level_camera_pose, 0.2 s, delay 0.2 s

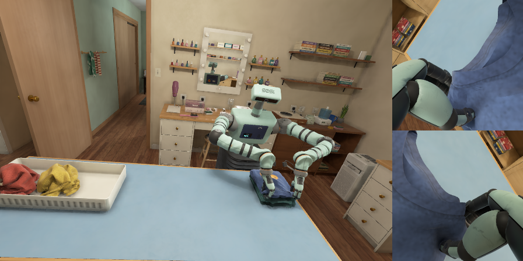R 453 658 738, -6 98 20, 28 21 -94, 20, tips 12 22 104, 18 55 105, 3 55 105. L 612 658 749, 3 98 20, 13 -21 97, 19, tips 13 -25 104, 17 -56 105, 2 -56 105. Base. Camera 1514, 5 41 91, 99 -11 0
R613665434494598520528521406020t500500500i500500500m500500500 L653665437503598520513479597019t500500500i500500500m500500500 B500500500

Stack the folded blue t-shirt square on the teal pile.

R613665434494598520528521406029t501496500i500506500m500506500 L653665437502598520513480597036t499512500i501494501m501495501
